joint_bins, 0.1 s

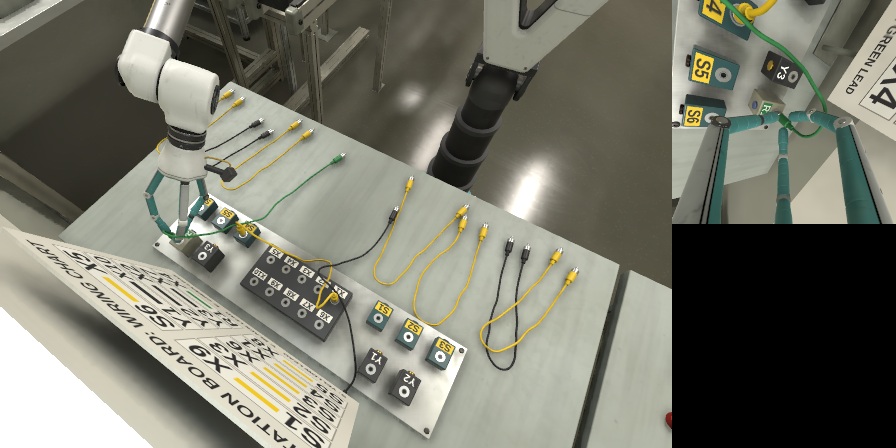R joints 90 72 -102 87 -112 47 -143, 663 -480 87, 57 -12 -81, 80 -16 58, 18, tips 0 -15 199, 13 7 199, -14 7 199. Torso joints 408. Base. Camera 772 -46 688, -40 -22 -89, -45 89 -2

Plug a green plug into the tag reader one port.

128 128 129 127 129 129 127 26 128 128 128 128 128 128 128 128 128 128 128 128 128
